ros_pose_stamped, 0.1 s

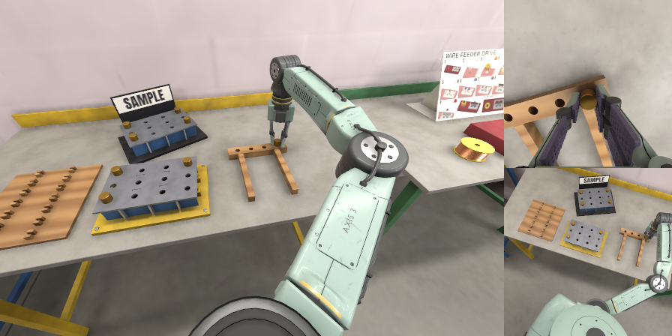R 849 -75 890, 0 0 -100, -7 -100 0, 23. Base. Camera 239 2 1321, 73 2 -68, 3 -100 0
pose: {position: {x: 0.8493, y: -0.0747, z: 0.8896}, orientation: {x: -0.999, y: 0.034, z: 0.001, w: 0.001}}
gripper: {position: 0.0232}
base: {forward: 0.0000, left: 0.0000, turn_left: 0.000}

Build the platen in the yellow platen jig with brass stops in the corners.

pose: {position: {x: 0.8431, y: -0.0679, z: 0.9296}, orientation: {x: -0.999, y: 0.034, z: 0.000, w: 0.001}}
gripper: {position: 0.0003}
